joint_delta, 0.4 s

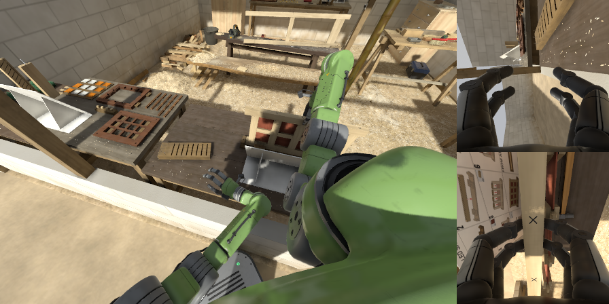R joints 48 42 53 16 122 146 117, 463 -627 1046, 0 0 -100, 73 -69 0, 21, tips 18 -17 146, 18 19 146, -18 19 146, -18 -18 146. L joints -69 27 -8 68 62 120 -126, 466 -118 887, 85 48 -22, -19 -10 -98, 58, tips 18 37 146, 18 -37 146, -18 -37 146, -18 37 146. Torso joints 706. Base. Head -26 52. Camera 100 -35 1548, 56 -27 -78, -43 -90 0

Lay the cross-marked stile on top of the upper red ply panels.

R512610353509546448524485t500531482i500457473m500455471r500543472 L500500500500500500500501t500500500i500500500m500500500r500501500 B500500500
